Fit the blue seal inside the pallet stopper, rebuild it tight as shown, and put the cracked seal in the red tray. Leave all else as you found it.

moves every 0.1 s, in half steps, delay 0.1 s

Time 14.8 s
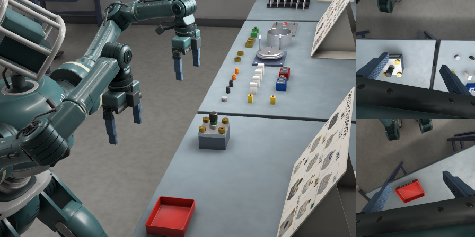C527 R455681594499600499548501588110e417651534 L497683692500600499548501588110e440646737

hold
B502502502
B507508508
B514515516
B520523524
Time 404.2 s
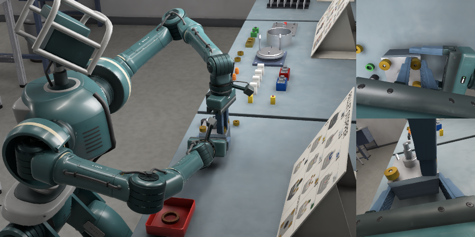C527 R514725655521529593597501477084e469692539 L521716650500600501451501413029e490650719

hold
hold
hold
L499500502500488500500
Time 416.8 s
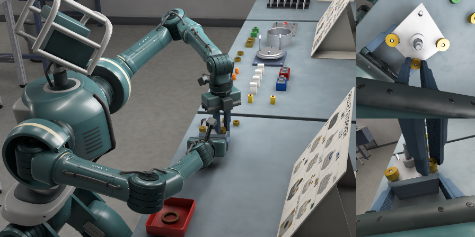C527 R514725655521529593597501477084e469692539 L521716651499600499598501519020e490652719

L499502502500608500500
L499502502500604500500
L499502502500600500500e499496497
L499502502500592500500
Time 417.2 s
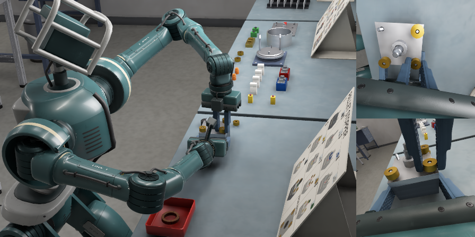C527 R514725656521529593597501477084e469692539 L521716651499600500581501442020e490650719

L499502502501582498500
L499502502501572498500
L499502502500564500500
L500502500500556500500e499494497
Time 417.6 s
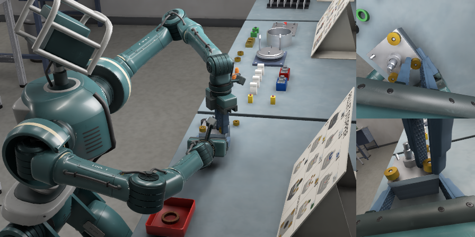C527 R514725656521529593597501477084e469692539 L521716650499600501534501406020e490651719

L500502500500550500500
L500502500500544500500
L500502500500540500500
L500502500500536500500
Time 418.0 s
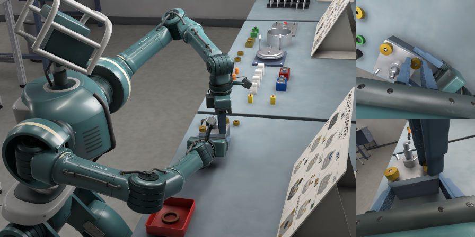C527 R514725656522529593597501477084e469692539 L521716650500600501499501400020e490651719

L500502500500534500500
L500502500500532500500
L500502500500528500500
L500502500500518500500
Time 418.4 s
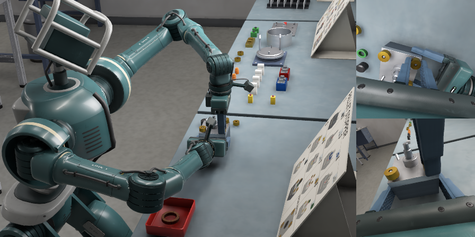C527 R514725656522529593597501476084e469692539 L521716650500600501476501403021e490651719

hold
hold
L500502500500502500514
L500502500500500500509
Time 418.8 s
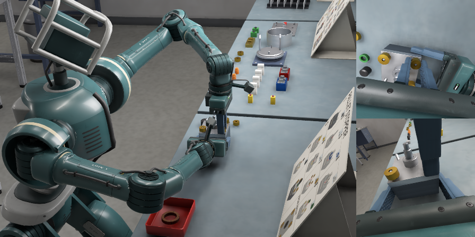C527 R514725656522529593597501477084e469692539 L521716650500600501471501404021e490652719

hold
hold
hold
hold
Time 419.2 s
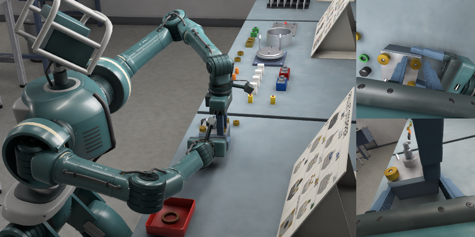C527 R514725656521529593597501477084e469692539 L521717650500600501471501404035e490652719

hold
hold
hold
hold
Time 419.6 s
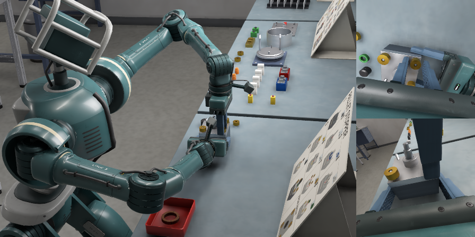C527 R514725656521529593597501477084e469692539 L521717650500600501471501404030e490652719

L500494500500492500500
L501486503500480500500
L505478507500454500500
L510476512500426500500
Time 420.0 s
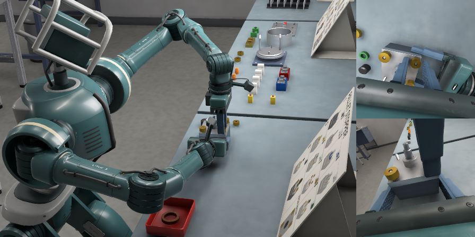C527 R514725655521529593597501477084e469692539 L521715650500600501482501402030e489650719

L516480517500406500500
L521486520502398501500
L522490522502394501500
L520490523500394500500e490492506
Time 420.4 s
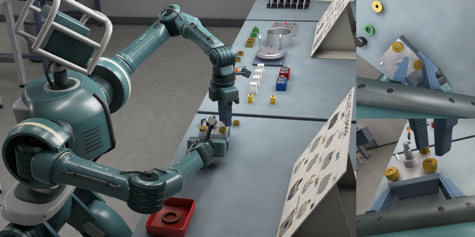C527 R514725655521529593597501477084e469692539 L525710655499600501552501415030e487646720

L519488525500396500500
L520488528500396500500
L518492527500394500500
L516496530500394500500
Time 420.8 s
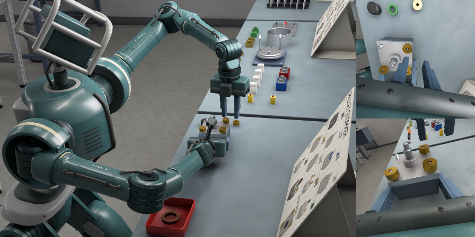C527 R514725655521529593597501477084e469692539 L530708661499600500598501479030e484644721

L512502533500396500500
L508504538500394500500
L507508539502394501500e485498517
L505508538502394501500
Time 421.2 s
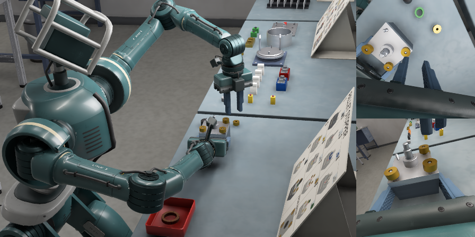C527 R514725655521529593597501477084e469692539 L531709670499600499583501556030e481642724

L505508538500396500500
L504508540500394500500
L506510541500394500500
L509508540501394498500
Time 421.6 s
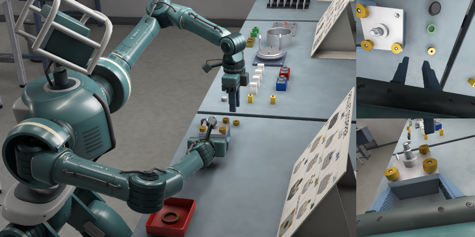C527 R514725655521529593597501477084e469692539 L532711678500600499517501599030e477641727

L507508539502396501500
L505514534500398500500
L503532524500408500500
L502550514500422500500
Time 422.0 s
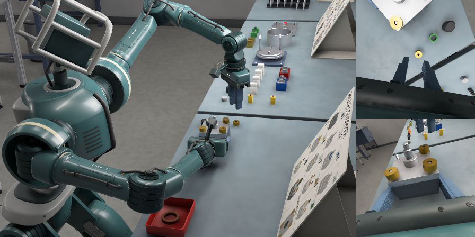C527 R514725655521530593597501477084e469692539 L533714686501600499442501582030e475639728

L501558507500438500500
L499554502500456500500
L498544499500474500500
L498534499500490500500
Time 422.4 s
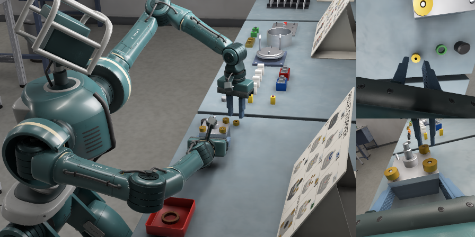C527 R514725655521530593597501477084e469692539 L533726687501600500414501551030e478641726

L498524499
L498514499
L497508501
hold
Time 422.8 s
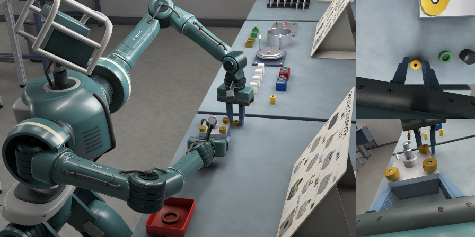C527 R514725655521530593597502477084e469692539 L533730686501600499413501549030e479642726

L500500500
hold
hold
hold
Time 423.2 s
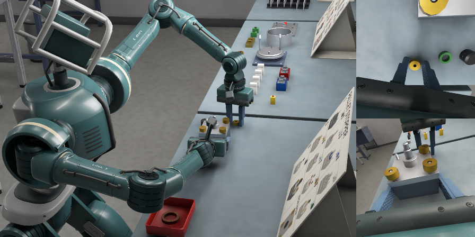C527 R514725655521530593597501477084e469692539 L533731686501600499413501549030e479642726

L500498500500500500470
hold
hold
hold
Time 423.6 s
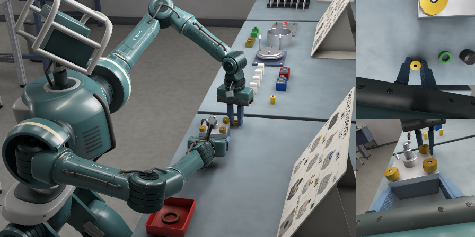C527 R514725655521530593597502477084e469692539 L533730686501600499413501549021e479642726

hold
hold
L500488500
L502474501
L500456500501498498500
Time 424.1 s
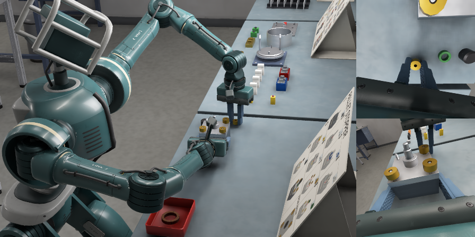C527 R514725655521530593597502477084e469692539 L533728687501600499413501549020e478641726

L493444496500494500500
L479444485502486501500
L466448474502476501500
L456454467500470500500e474480503
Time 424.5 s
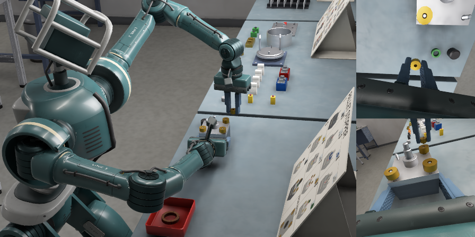C527 R514725655521530593597502477084e469692539 L529716683501600500408501539020e472635726

L454460463500468500500
L450472461499468502500e479488503
L447486462499470502500e487500509
L448496465500472500500
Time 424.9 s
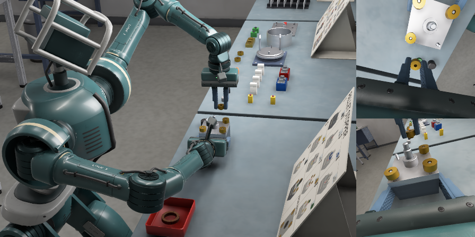C527 R514725655521530593597502477084e469692539 L518709675501600500401501516020e468633727

L450500466500474500500
L459504470499478502500
L472510479499484502500
L485510490
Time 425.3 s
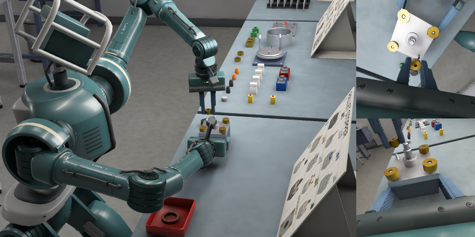C527 R514725655521530593597502477084e469691539 L509710669501600501400501499020e466629724

L495508497
hold
L500502500
hold
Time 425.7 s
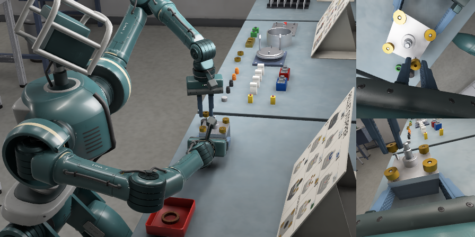C527 R514725655521530593597502477084e469692539 L508712668500600501400500499020e466629724

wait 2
L502502501
L502504501
L502506501
L499508502
L499508502
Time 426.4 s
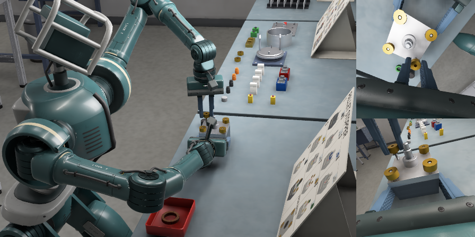C527 R514725655521530593597502477084e469692539 L509713669500600501400500499020e466630724

L502508501
L503508499
L500508500
L500506500
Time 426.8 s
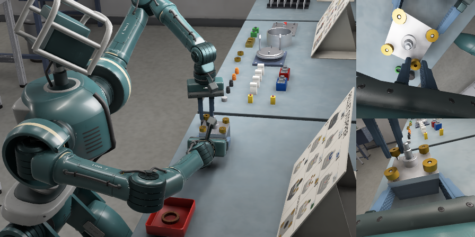C527 R514725655521530593597501477084e469692539 L509715669500600500400500499020e467630724

L500506500
hold
L501502503
hold
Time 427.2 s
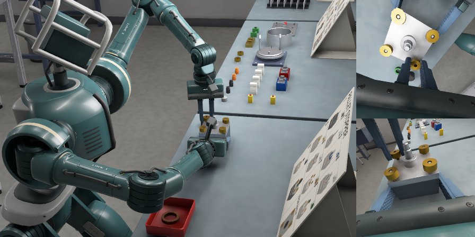C527 R514725655521530593597501477084e469692539 L509715669500600500400500499020e467630724

hold
L501502503501524498500
L501502503501552498500
L501502503500580500500
L501504503500602500500
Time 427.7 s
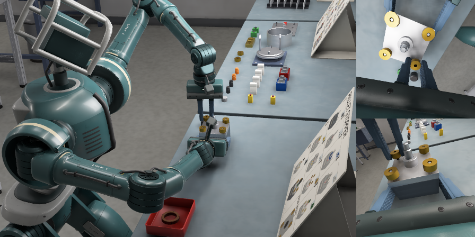C527 R514725655522529593597501477084e469692539 L508715669501600500403501525020e469634727

L501504503500612500500
L502504501500614500500
L502504501500616500500
L502504501500616500500
